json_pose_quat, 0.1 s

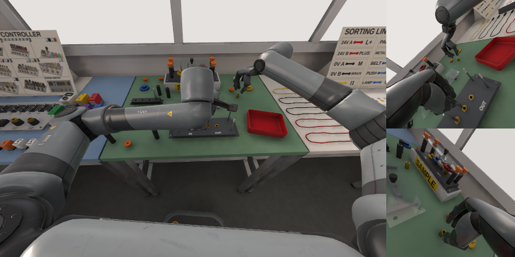R 714 -203 861, -1 0 -100, 88 48 -1, 21, tips 17 28 123, 25 66 125, 6 65 124, -13 40 67. L 485 -40 898, 6 -2 -100, -95 29 -6, 0, tips 17 -41 123, 24 -56 124, 6 -50 124, -13 -42 59. Base. Camera 126 4 1251, 62 4 -78, 6 -100 0
{"right": {"position": [0.714, -0.203, 0.861], "rotation": [0.004, -0.510, -0.860, 0.004], "gripper": 0.021, "thumb": [0.017, 0.028, 0.123], "index": [0.025, 0.066, 0.125], "middle": [0.006, 0.065, 0.124], "ring": [-0.013, 0.040, 0.067]}, "left": {"position": [0.485, -0.040, 0.898], "rotation": [0.018, -0.595, 0.803, -0.025], "gripper": 0.000, "thumb": [0.017, -0.041, 0.123], "index": [0.024, -0.056, 0.124], "middle": [0.006, -0.050, 0.124], "ring": [-0.013, -0.042, 0.059]}, "base": [0.000, 0.000, 0.000]}

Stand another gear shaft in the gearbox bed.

{"right": {"thumb": [0.016, 0.028, 0.123], "index": [0.025, 0.065, 0.125]}, "left": {"position": [0.484, -0.039, 0.892], "rotation": [0.016, -0.595, 0.803, -0.029], "thumb": [0.017, -0.044, 0.122], "index": [0.024, -0.053, 0.123], "middle": [0.006, -0.048, 0.123], "ring": [-0.014, -0.042, 0.058]}}
